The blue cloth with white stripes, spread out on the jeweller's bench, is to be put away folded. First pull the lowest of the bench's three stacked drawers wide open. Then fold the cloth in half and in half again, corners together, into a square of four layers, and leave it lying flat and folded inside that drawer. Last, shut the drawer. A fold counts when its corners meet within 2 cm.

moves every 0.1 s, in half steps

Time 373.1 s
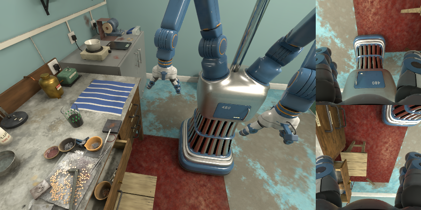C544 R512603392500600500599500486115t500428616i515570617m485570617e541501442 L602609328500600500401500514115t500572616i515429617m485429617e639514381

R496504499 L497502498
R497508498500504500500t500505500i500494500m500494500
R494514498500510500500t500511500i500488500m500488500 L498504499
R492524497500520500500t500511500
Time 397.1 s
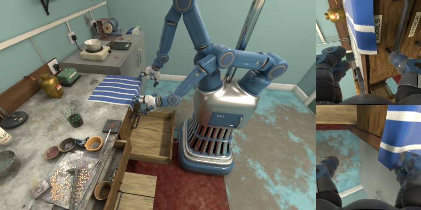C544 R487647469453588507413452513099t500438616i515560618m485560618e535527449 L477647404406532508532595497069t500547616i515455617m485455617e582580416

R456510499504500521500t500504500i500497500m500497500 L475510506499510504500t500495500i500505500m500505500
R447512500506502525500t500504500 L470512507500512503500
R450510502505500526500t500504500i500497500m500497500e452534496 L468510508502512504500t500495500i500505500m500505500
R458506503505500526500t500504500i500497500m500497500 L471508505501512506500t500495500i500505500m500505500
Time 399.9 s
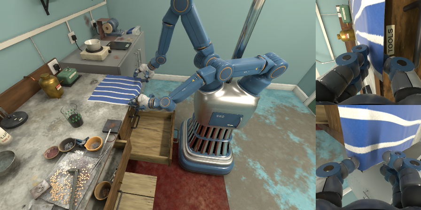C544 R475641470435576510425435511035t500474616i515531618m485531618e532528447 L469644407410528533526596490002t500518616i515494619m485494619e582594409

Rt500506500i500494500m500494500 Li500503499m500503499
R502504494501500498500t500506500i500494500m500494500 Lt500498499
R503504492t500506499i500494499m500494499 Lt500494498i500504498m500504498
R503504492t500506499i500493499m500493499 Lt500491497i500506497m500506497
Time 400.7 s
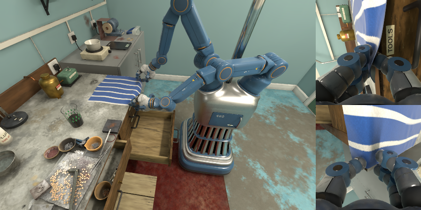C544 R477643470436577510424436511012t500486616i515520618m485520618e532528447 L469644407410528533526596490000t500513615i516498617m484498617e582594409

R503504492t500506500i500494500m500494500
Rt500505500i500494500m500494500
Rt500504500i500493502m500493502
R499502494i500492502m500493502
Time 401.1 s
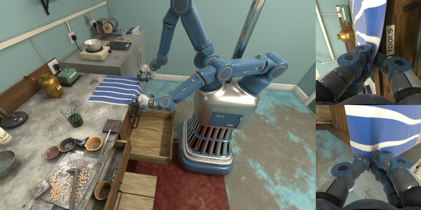C544 R477643470436577510424436511001t500491616i515514620m485514620e532528447 L469644407410528533526596490000t500514615i516498617m484498617e582594409

Rt500503499i500492500m500492500
Rt500505499m500492498
Ri500494498
Rt500503500
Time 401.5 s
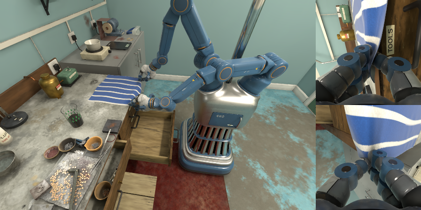C544 R478643470436576510424436511000t500494616i515509620m485509620e532528447 L469644407410528533526596490000t500514615i516498617m484498617e582594409

hold
hold
hold
Ri500501500m500499500
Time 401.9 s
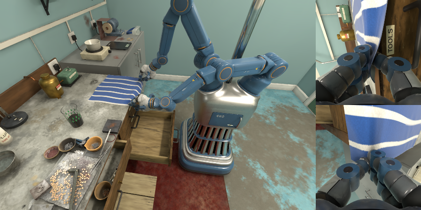C544 R478643470436576510424436511000t500494617i515508619m485508620e532528447 L469644407410528533526596490000t500514615i516498617m484498617e582594409

Rt500504498i500499500
Rt500507496i500497498m500496498
Rt500509494i500494497m500493497
hold
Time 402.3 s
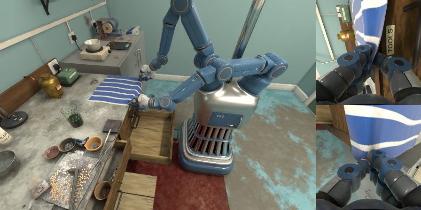C544 R478643470436576510424436511000t500497615i515508619m485508620e532528447 L469644407410528533526596490000t500514615i516498617m484498617e582594409

hold
hold
hold
hold
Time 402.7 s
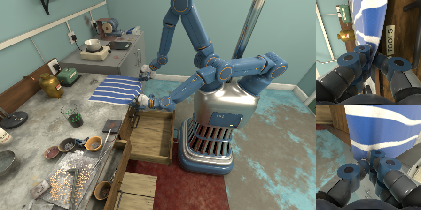C544 R478643470436576510424436511000t500497615i516507619m485508619e532528447 L469644407410528533526596490000t500514615i516498617m484498617e582594409

hold
hold
R500502493500488500500
R506500492500478503500t500499500i500502500m500502500
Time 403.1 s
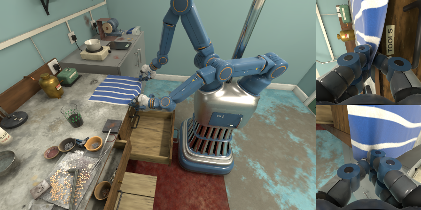C544 R478643470436576506424435507000t500497615i516507619m484507619e532528448 L469644407410528533526596490000t500514615i516498617m484498617e582594409

R509498492500476503500t500481505i499520504m500520503
R507498490500474503500t500463505i499539501m501540500
R507498490500474503500t500452501i499542498m501540499
R509500492500476503500t500463498m500530497
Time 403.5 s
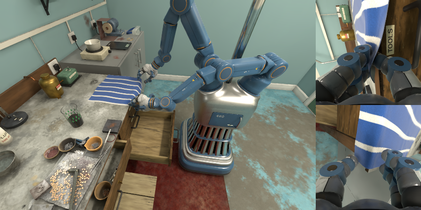C544 R480642469434575493426434492050t500464620i515536621m485537621e532528450 L469644407410528533526596490000t500514615i516498617m484498617e582594409

R503502492501480506500t500479496i500519496m500519496
R498508493500484507500t500488496i500511497m500512497
R496510492498488506500t500494498
R496510495498494506500i500504499
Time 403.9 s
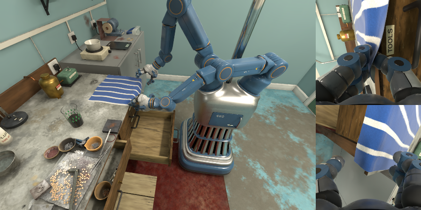C544 R481642468432572485430430485080t500448616i515550618m485551618e529530450 L469644407410528533526596490000t500514615i516498617m484498617e582594409

R495510496498496509500
R495508496498498509500
R498508496500498507500
R498510496500496507500
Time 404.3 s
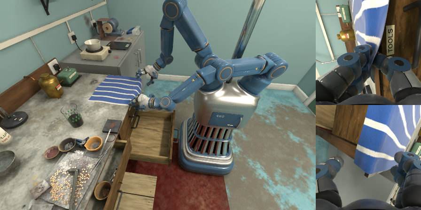C544 R481644468428567483435426484083t500447616i515552617m485552618e524534450 L469644407410528533526596490000t500514615i516498617m484498617e582594409

R496510495500496507500
R496510495498496506500
R495510496498496506500
R495510496500496507500
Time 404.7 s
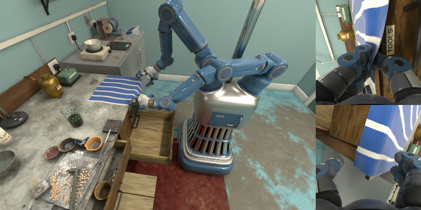C544 R480645468426563480439423483083t500447616i515552617m485552618e519538450 L469644407410528533526596490000t500514615i516498617m484498617e582594409

R495512496498496509500
R495512496497498508500
R495512496498496506500
R496510495500496507500 Lt500497499
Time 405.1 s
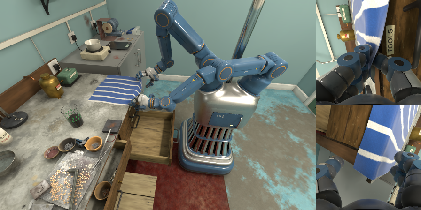C544 R480647467423559476444419482083t500447616i515552617m485552618e514543450 L469644407410528533526596490000t500514615i516498617m484498617e582594409

R496510495500496507500 Lt500498499
R495510496498498506500
R494510498497502508500
R493510500498506506500 Lt500497499
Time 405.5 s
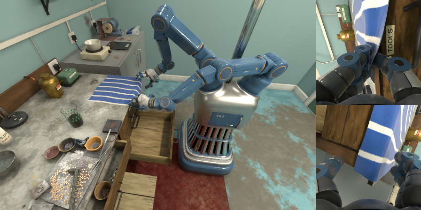C544 R480649467420554475448416484083t500447616i515552617m485552618e510547451 L469644407410528533526596490000t500513615i516498617m484498617e582594409

R490512500499508504500
R486510499500508503500
R486510499500508500500 Li499503498m501503498
R486510499500508500500 L494504498t500496498m501504498
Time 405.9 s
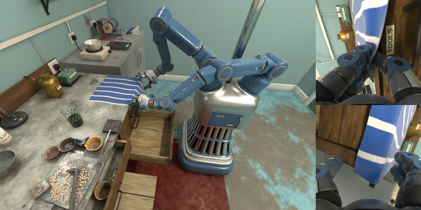C544 R477650468418553479449415487083t500447616i515552617m485552618e508550451 L469644407410528533526596490000t500513615i516498617m484497617e582594409

R480508500500508500500 Li499504498
R476504502501510498500 Lt500496498
R473502502501510498500 Lm501505497
R468502503500508500500 Lt500495498i499505497
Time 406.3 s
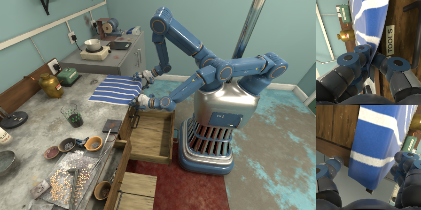C544 R472651469417553486447416491083t500447616i515552617m485552618e509549449 L469644407410528533526596490000t500513615i516498617m484497617e582594409

R468502503502508501500
R470502503502508501500
R482502501 Lt500494497i499506497m501506496
Lm501507496
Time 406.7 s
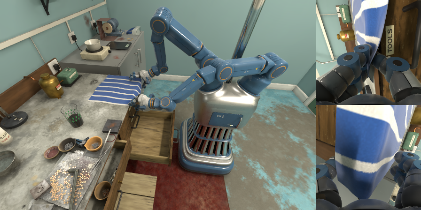C544 R467651470416553489448415493083t500447616i515552617m485552618e509549448 L469644407410528533526596490000t500512615i517498617m484497617e582594409

Lt500494496
hold
Li498505497
hold
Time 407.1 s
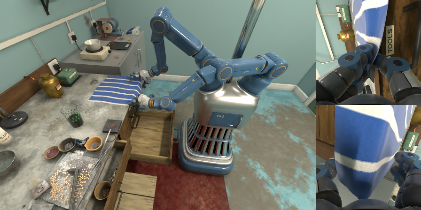C544 R467651470416553490448415493083t500447616i515552617m485552618e509549448 L469644407410528533526596490000t500512615i517500616m484498617e582594409

R498500496t500504500i500496500m500496500
R501498496500498497500t500505500i500495500
R504496495m500495500
R502494497501498496500t500505500i500495500m500495500
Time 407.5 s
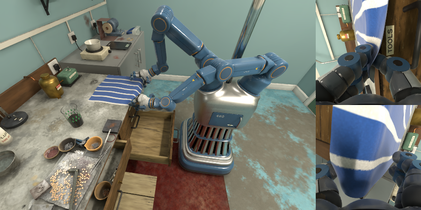C544 R468650469416554489447416493076t500450616i515548617m485549617e510547448 L469644407410528533526596490000t500512615i517500616m484498617e582594409

R505496496501496496500t500505500i500495500m500495500
R511496496502496497500t500505500i500495500m500495500
R516498495501496496500t500505500i500495500m500495500
R518500493t500505500i500495500m500495500
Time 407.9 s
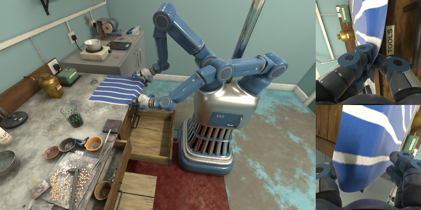C544 R471648469419557486444418490065t500456616i515543617m485544617e513544448 L469644407410528533526596490000t500512615i517500616m484498617e582594409

R516498495501498496500t500505500i500495500m500495500
R514496495502498494500t500505500i500495500m500495500
R512496494502500494500t500505500i500495500m500495500
R511496496502502491500t500505500i500495500m500495500
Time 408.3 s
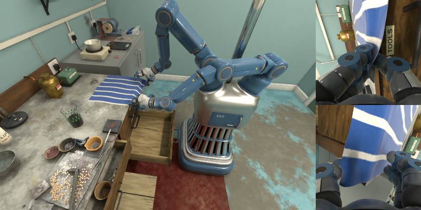C544 R475647468421560486441420489056t500460616i515539617m485539618e516541449 L469644407410528533526596490000t500512615i517500616m484498617e582594409

R511494496502502491500t500505500i500495500m500495500
R508494496500502493500t500505500i500495500m500495500
R507496498502502491500t500505500i500495500m500495500
R507494498502502491500t500505500i500495500m500495500
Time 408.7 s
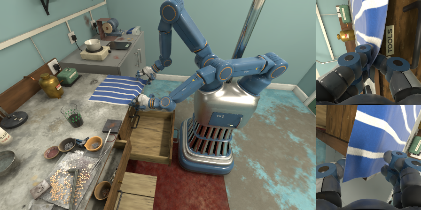C544 R477645468425566488435425489045t500466616i515533617m485534618e521536449 L469644407410528533526596490000t500512615i517500616m484498617e582594409

R505494496502502491500t500506500i500495500m500495500
R504494495502502491500t500506500i500495500m500494500
R504494495502504494500t500506500i500495500m500495500
R502496497503506492500t500506500i500495500m500494500
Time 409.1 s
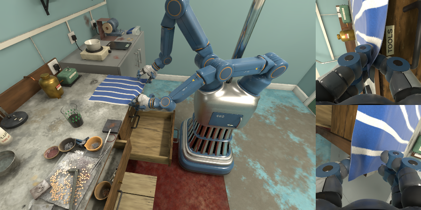C544 R479643468429570491431429490033t500473616i515528618m485528618e526532449 L469644407410528533526596490000t500512615i517500616m484498617e582594409

R501496496502508491500t500506500i500495500m500494500
R501496496500508490500t500506500i500495500m500494500
R501498498502508491500t500506500i500494500m500494500
R500502497502508491500t500506500i500494500m500494500
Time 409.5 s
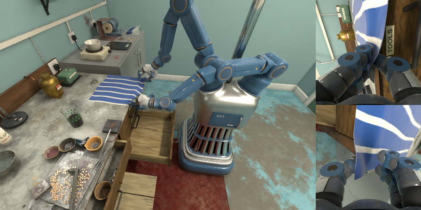C544 R480642468433574495426433494023t500478616i515524618m485523618e532528450 L469644407410528533526596490000t500512615i517500616m484498617e582594409

R501504496502508491500t500506500i500494500m500494500
R501504496500508493500t500506500i500494500m500494500
R501506496499508492500t500506499i500494499m500494499
R499506494500508490500t500506499i500494499m500493500
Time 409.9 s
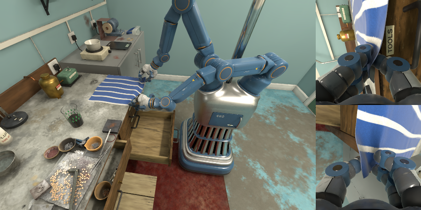C544 R480642469439579499421439499009t500485616i515517618m485516618e534527450 L469644407410528533526596490000t500512615i517500616m484498617e582594409

R500504493500508493500t500506499i500493502m500492502
R502504494502508497500t500505500i500494503m500493502
R504506495501508498500t500505500i500493501m500492500
R505506494t500505500i500492499
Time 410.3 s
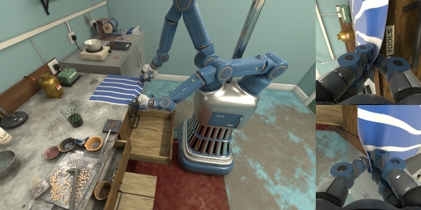C544 R481643469442581503419442504000t500491616i515512621m485510621e535526449 L469644407410528533526596490000t500512615i517500616m484498617e582594409

Rt500505500m500494498
R500504493502500501500t500505500
hold
Rt500501499i500496498
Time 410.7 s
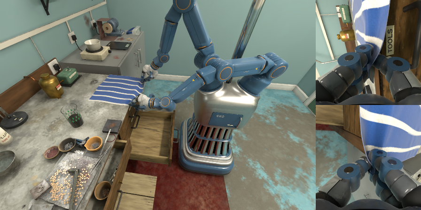C544 R482643468441581503419441504000t500494617i516510620m484509620e535527449 L469644407410528533526596490000t500512615i517500616m484498617e582594409

hold
Rm501500500
Rt500506497i499499499m501499499
Rt500509495i499496498m501496498
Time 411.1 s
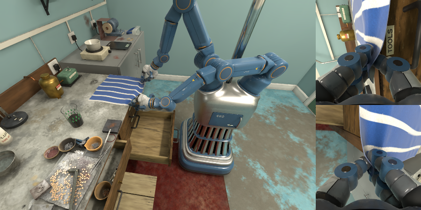C544 R482643468441581503419441504000t500493617i516508620m484508620e535527449 L469644407410528533526596490000t500512615i517500616m484498617e582594409

Rt500512494i499494497m501494497
hold
hold
Rt500509494m502494497
hold
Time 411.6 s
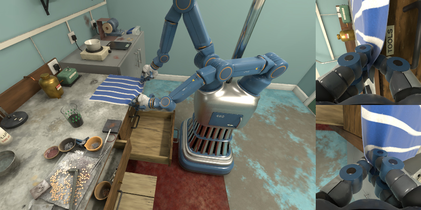C544 R482643468441581503419441504000t500496616i516510620m483508619e535527449 L469644407410528533526596490000t500512615i517500616m484498617e582594409

hold
hold
hold
hold
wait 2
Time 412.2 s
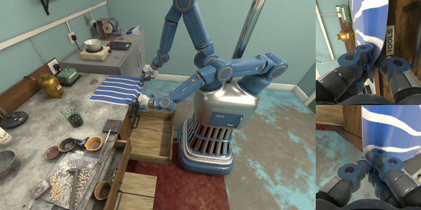C544 R482643468441581503419441504000t500496616i516509620m482507619e535527449 L469644407410528533526596490000t500512615i517500616m484498617e582594409

Le500484497
hold
R496494492500500500500 L492496497e502478501
R490486493500500497500 L492488497500498500500e501468506
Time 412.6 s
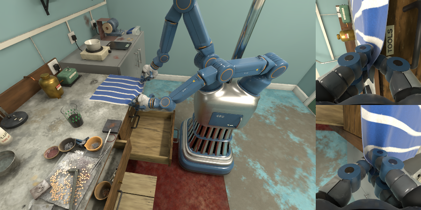C544 R482643468442581503419442504000t500496616i516509620m482507619e536526450 L469644407410528533526596490000t500512615i517500616m484498617e582593406

R485472493499498494500 L493472500502496501500e502454507
R479458494500498493500 L492460501502496501500e503444515
R482460497501498496500 L496464499500496500500t500496498i498502498m501504497
R487472497501498498500 L497472500500496500500t500498500i498500500m501502499
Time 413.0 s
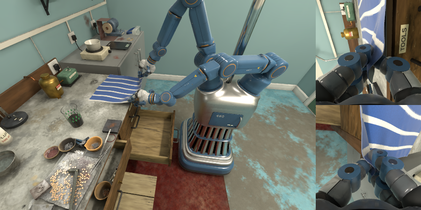C544 R478633469445584501416445503000t500496616i516509620m482507619e544522452 L469636407409527531526596491000t500512615i517500616m484498617e583586407

R488482496501498498500 L496478499
R491484496501496498500 L496478499500498500500t500498499
R490480497e522496524 L496478499500498500500t500498499
R488478499502498501500e521496521 L494476501500498503500
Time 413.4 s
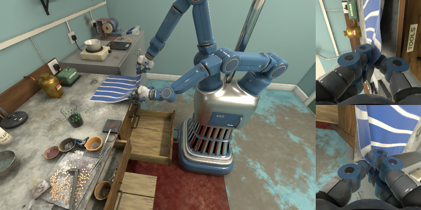C544 R475627470446584500416446500000t500496616i516509620m482507619e550521456 L469630408408527529526596492000t500512615i517499616m483497617e584580407

R484472501502496501500e516496499 L496474502502496501500
R482458501500492500500e516492479 L498462503502496501500
R482448504500490497500e517492478 L499452504500496503500
R478442506500490497500e517494485 L499446504500494503500
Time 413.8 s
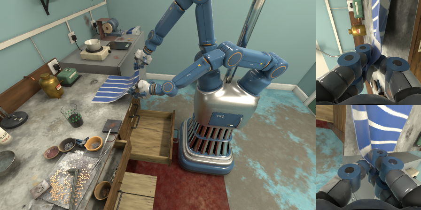C544 R471618471445584497416445495000t500496616i516509620m482507619e554519453 L470621409407525526524597493000t500512615i517499616m483497617e586573409

R466430504500488497500e512496491 L500436507500492503500
R455420503501482498500e503500500 L501424508502492504500
R446418499500476503500 L501422511501492506500
R438422493499472504500 L501424511502490507500
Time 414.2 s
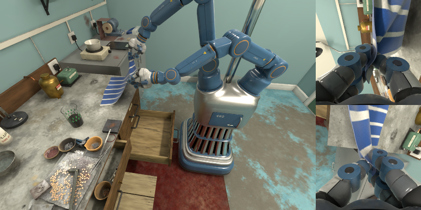C544 R462601472446584490418445484000t500496616i516509620m482507619e555519451 L471605412405522520521598495000t500512615i517499616m483497617e590561412

R433426489498472506500 L500426510502490507500
R430428487497472508500 L500428510501490508500
R431432482497470508500 L501430511501490508500
R430438477497470508500 L500434513501490508500
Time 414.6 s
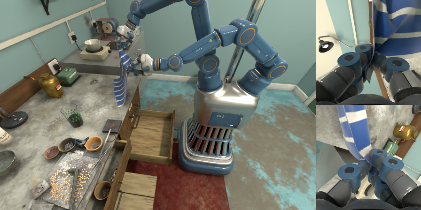C544 R447584470446581476426441467000t500496616i517509620m482507619e546522452 L473588415402515513515599498000t500512615i517499616m483497617e595551417

R432444468496472509500 L500442513501488508500
R432450461494472508500 L501448511501488508500
R433456456494472508500 L501454511501490506500i498501499m501503498
R436464456494472508500 L501460511501490506500
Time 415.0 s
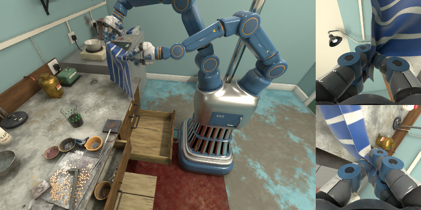C544 R433571463448576462439435455000t500496616i517509620m482507619e532528450 L474576418401510505510600499000t500512615i517499616m483497617e599545424

R444474455494476508500 L498468509501492506500
R454482458494480508500 L498478506500494503500
R464492458494484505500 L497490500499494502500
R472500461495486504500 L497496498500494500500
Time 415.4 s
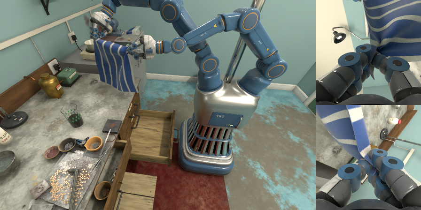C544 R422566454452572450450430448000t500496616i517509620m482507619e520537450 L474570420400507499507600500000t500512615i517500616m483497617e600543430

R479502471498490503500 L497500498
R487502480498494503500 L497500498
R494502488
hold
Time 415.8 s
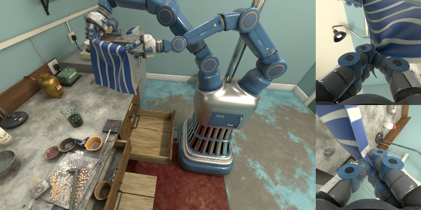C544 R420565449453570446455428447000t500496616i517509620m482507619e517540450 L474569420400507498507600500000t500512615i517500616m483497617e600543431

hold
hold
hold
hold
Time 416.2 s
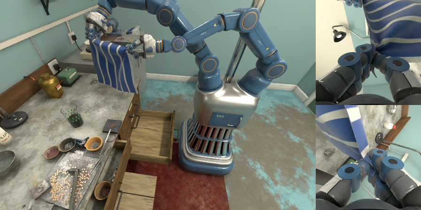C544 R419566449453570446455428447000t500496616i517509620m482507619e517540450 L474569420400507498507600500000t500512615i517500616m483497617e600543431

R498506496 L498502496
L499502494
hold
hold
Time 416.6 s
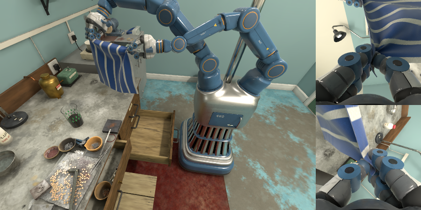C544 R419566449453570446455428447000t500496616i517509620m482507619e517540450 L474569420400507498507600500000t500512615i517500616m483497617e600543431

Ri498493497
hold
hold
hold
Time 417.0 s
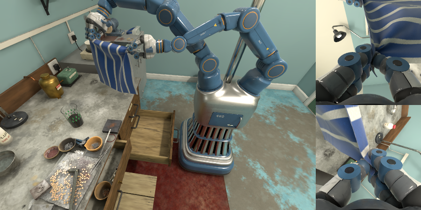C544 R419566449453570446455428447000t500496616i517509620m482507619e517540450 L474569420400507498507600500000t500512615i517500616m483497617e600543431

hold
hold
hold
hold
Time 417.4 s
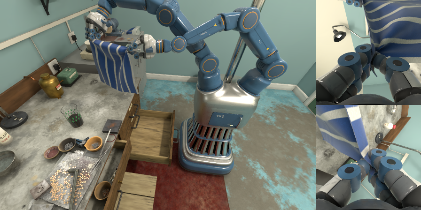C544 R419566449453570446455428447000t500496616i517509620m482507619e517540450 L474569420400507498507600500000t500512615i517499616m483497617e600543431

hold
hold
hold
hold
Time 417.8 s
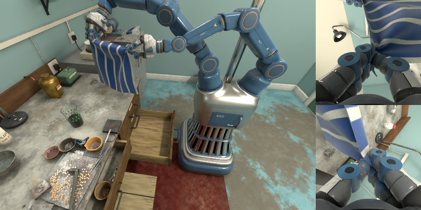C544 R419566449453570446455428447000t500496616i517509620m482507619e517540450 L474569420400507498507600500000t500512615i517499616m483497617e600543431

hold
hold
hold
hold
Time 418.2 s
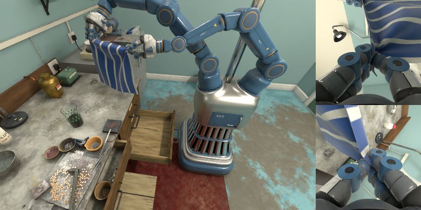C544 R419566449453570446455428447000t500496616i517509620m482507619e517540450 L474569420400507498507600500000t500512615i517499616m483497617e600543431

hold
hold
R501510498 L498510499
R502518501501498498500 L500518503500504500500
R502528507 L502528507500506500500
